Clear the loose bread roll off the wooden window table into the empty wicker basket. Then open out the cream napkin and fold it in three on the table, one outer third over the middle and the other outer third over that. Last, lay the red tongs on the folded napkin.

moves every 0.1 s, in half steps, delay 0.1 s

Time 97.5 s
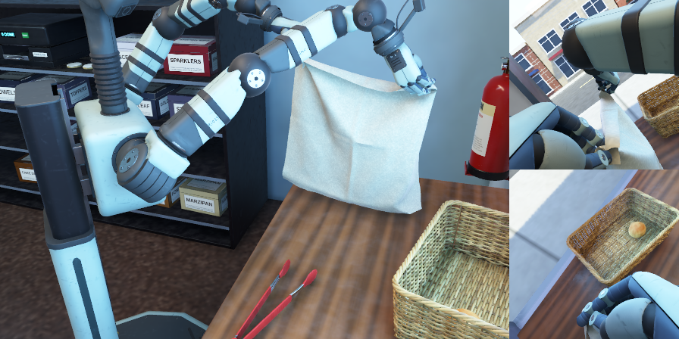C527 R593575502577548542503564423000t510551598i517540603m502551608r489541602e493567489 L526570531526591468408534521000t513463603i518453605m504455604r490458602e434554587

R515504553500490480500 L515504549512484497500
R516502551502490481500 L513504548512484499500
R516502547502490481500 L513504543510486498500
R515506544502490481500 L514504542510486498500
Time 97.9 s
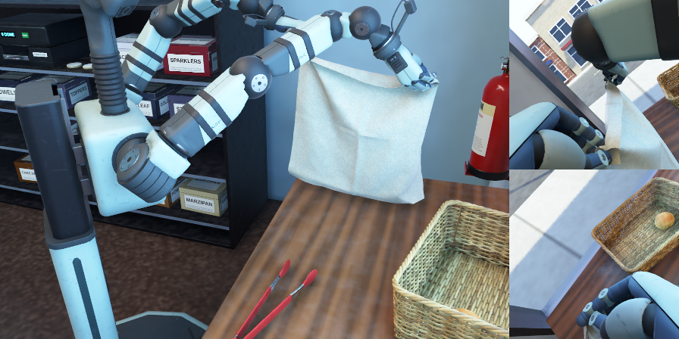C527 R597576514580536548517563424000t510551598i517540603m502551608r489541602e493569492 L530571542531593479407534513000t513463603i518453605m504455604r490458602e433553586

R513506543505490480500 L514504542509486500500e510504493
R514506542506490481500 L512504541508486501500
R514504542506490481500t504500500 L512506541508486501500
R514506542506488483500 L513504539508488501500
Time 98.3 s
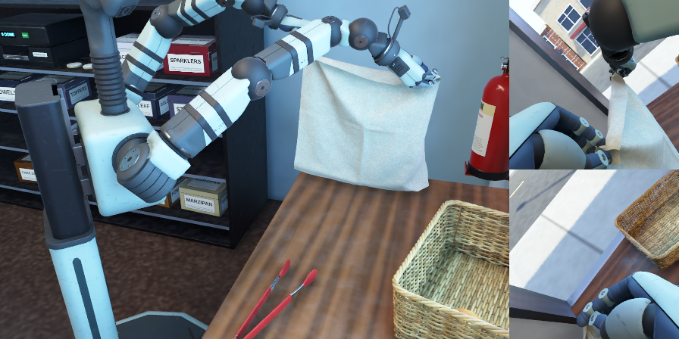C527 R601577524580523556532562429000t510551598i517539603m502551608r489541602e494569492 L534572551532594488406533506000t513463603i518453605m504455604r490458602e434553585

R512504541508488482500 L514504542508488501500
R514506542510490483500 L514504542509488500500
R513506543510490483500 L513504539509488500500
R513506543509488484500 L513506539508488501500
